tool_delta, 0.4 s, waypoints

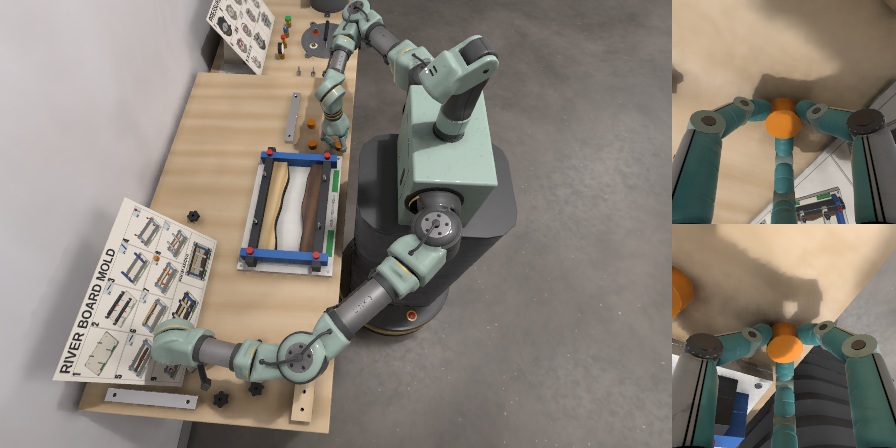R -1 982 788, 11 99 -1, 99 -11 -8, 25, tips 0 -20 146, 18 11 146, -17 11 146. L -350 981 87, -1 100 0, -57 0 -82, 25, tips 0 20 145, 18 -11 146, -18 -10 146. Base. Camera 1002, -1 90 43, 100 1 0

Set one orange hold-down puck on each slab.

R498500414491500500486t500531481i464478470m536478470 L494485406500500500485t500472483i464521470m537519471 B500500500
